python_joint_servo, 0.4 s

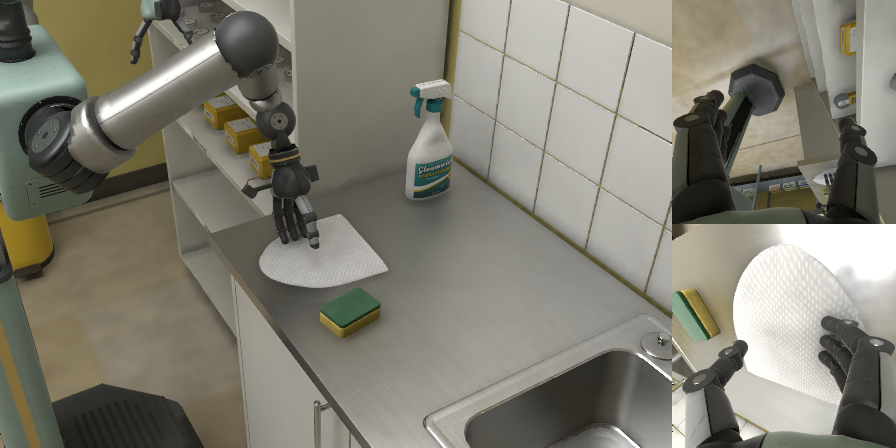R joints 129 27 -140 120 -74 12 81, 457 -308 953, 0 -43 -90, 6 90 -43, 85, tips 0 -53 145, 23 49 147, 0 50 147, -23 50 147. L joints 153 55 -135 115 -83 40 -66, 427 323 1108, -5 -13 -99, 90 -43 1, 126, tips 0 76 145, 23 -74 147, 0 -74 147, -23 -74 147. Torso joints 701. Camera -122 -1430 1875, 41 71 -58, 86 -50 0
right.servo_j([2.258, 0.470, -2.437, 2.095, -1.297, 0.212, 1.406])
right.gripper.move(0.085)
right.move_thumb(0.000, -0.053, 0.145)
right.move_index(0.023, 0.049, 0.147)
right.move_middle(0.000, 0.050, 0.147)
right.move_ring(-0.023, 0.050, 0.147)
left.servo_j([2.676, 0.968, -2.359, 2.015, -1.453, 0.698, -1.151])
left.gripper.move(0.126)
left.move_thumb(0.000, 0.076, 0.145)
left.move_index(0.023, -0.074, 0.147)
left.move_middle(0.000, -0.074, 0.147)
left.move_ring(-0.023, -0.074, 0.147)
torso.move(0.701)

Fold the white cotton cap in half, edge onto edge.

right.servo_j([2.263, 0.468, -2.435, 2.095, -1.304, 0.220, 1.404])
right.gripper.move(0.087)
right.move_index(0.023, 0.051, 0.147)
right.move_middle(0.000, 0.051, 0.147)
right.move_ring(-0.023, 0.051, 0.147)
